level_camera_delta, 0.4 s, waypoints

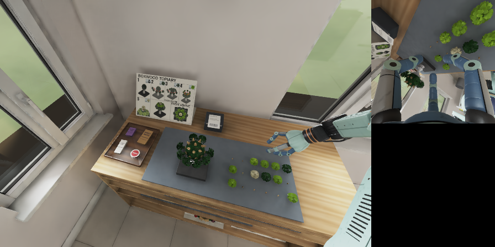R 413 614 395, -52 83 19, -1 21 -98, 48, tips 0 -32 147, 28 16 146, -28 16 147. Base. Head 15 48. Camera 1573, 0 74 67, 100 0 0

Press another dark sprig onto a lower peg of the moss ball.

R560520490492489467502t500500500i500500500m500500500 B500500500 E496501
